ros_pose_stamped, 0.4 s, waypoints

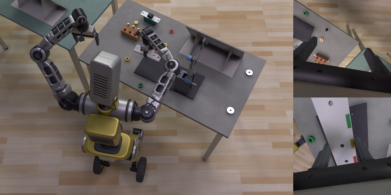R 551 -132 181, 0 1 -100, 95 -30 0, 54. L 364 176 472, 0 0 -100, 0 100 0, 110. Base. Camera -574 -353 1826, 43 9 -90, 18 -98 -1
right_pose: {position: {x: 0.5510, y: -0.1317, z: 0.1813}, orientation: {x: -0.806, y: -0.592, z: -0.004, w: 0.002}}
right_gripper: {position: 0.0538}
left_pose: {position: {x: 0.3636, y: 0.1756, z: 0.4724}, orientation: {x: 0.000, y: 1.000, z: 0.000, w: 0.000}}
left_gripper: {position: 0.1100}
base: {forward: 0.0000, left: 0.0000, turn_left: 0.000}

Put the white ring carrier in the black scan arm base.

right_pose: {position: {x: 0.5519, y: -0.1320, z: 0.0789}, orientation: {x: -0.806, y: -0.592, z: -0.005, w: 0.002}}
right_gripper: {position: 0.0435}
left_pose: {position: {x: 0.3635, y: 0.1757, z: 0.4724}, orientation: {x: 0.000, y: 1.000, z: 0.000, w: 0.000}}
